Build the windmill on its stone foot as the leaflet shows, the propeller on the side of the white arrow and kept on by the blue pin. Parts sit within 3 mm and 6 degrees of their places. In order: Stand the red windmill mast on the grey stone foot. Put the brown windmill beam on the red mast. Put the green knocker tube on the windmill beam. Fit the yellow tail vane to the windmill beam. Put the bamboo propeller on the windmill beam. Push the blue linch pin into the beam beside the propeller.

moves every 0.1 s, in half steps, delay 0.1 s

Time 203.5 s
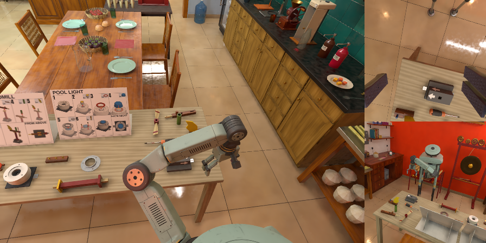C547 R549684361500600500408500461120e472663337

hold
R500494500
R500480500e500482500
R500466500e500464500
R500458500e498456499
R500464500e497462501
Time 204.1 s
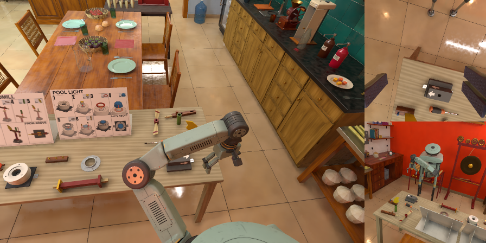C547 R549679361500600500408500461120e472659337

R500476500e499474502
hold
hold
hold
R500498500
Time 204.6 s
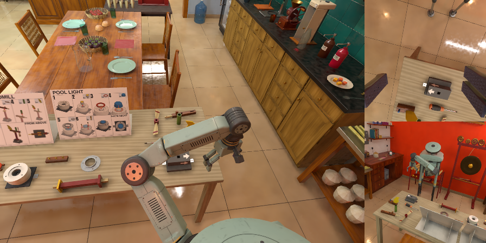C547 R549675361500600500408500461120e471653337

hold
R500498500
R504490497500498496500
R509472491498496490500
R514450482496494482500e501498498
R520428472494492474500
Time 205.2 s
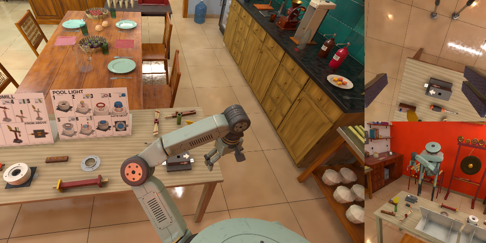C547 R551671359505600499409504459120e471653336

R518408462491492466500e498500499
R516388449488492462500e498500499
R505368435483492455500e498500499
R491350418479496450500e496500495
R471342405475502448500e496500495
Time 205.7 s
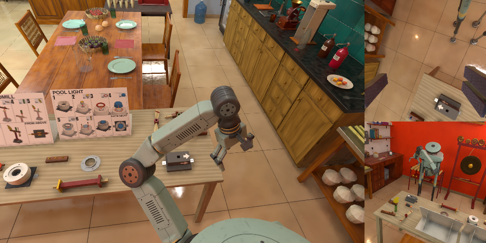C547 R554642346539592491418530450120e471652335

R447334390472508446500e496502495
R418338381469516447500e493504496
R388350374467522448500e492506498
R360366371466530453500e492508498
R334386373468538458500e492508498
